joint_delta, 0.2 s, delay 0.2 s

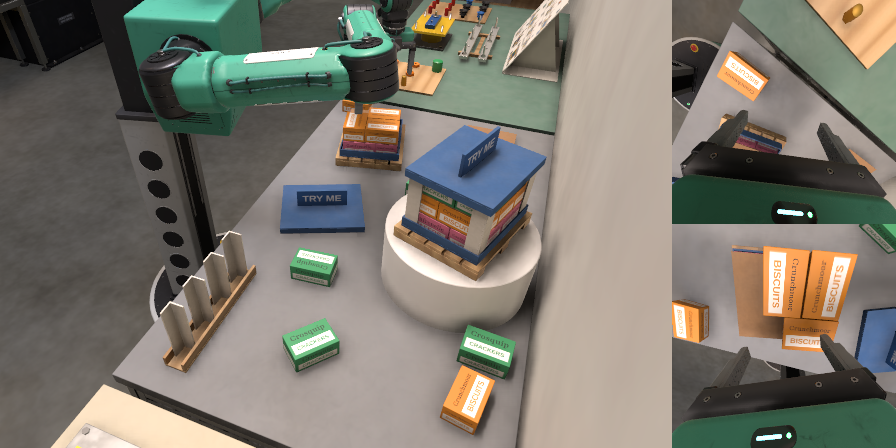R joints 100 7 -94 109 -81 84 -92, 413 87 152, -1 0 -100, 23 -97 0, 103. L joints 98 63 -95 119 93 -89 -20, 499 301 143, 1 -1 -100, 97 24 0, 103. Torso joints 591. Base. Camera 516 -1136 778, -10 75 -66, 99 13 0

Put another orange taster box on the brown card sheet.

R500499500498500500500500 L500501500499500500498500 B504479550
